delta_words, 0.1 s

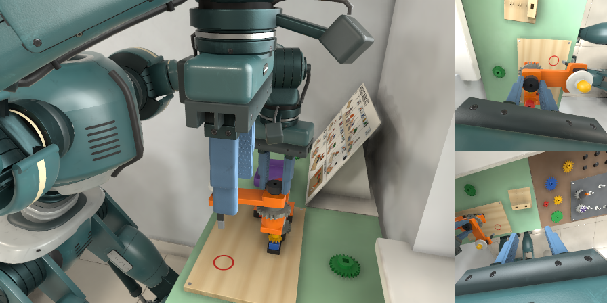R 6 157 269, 0 100 0, -26 0 -96, 54. L 85 307 517, 1 100 0, -90 0 44, 31. Base. Camera 1253, 0 42 91, 100 0 0

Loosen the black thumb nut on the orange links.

R right 0 L right 0 ccw 26 close 9 B500500500
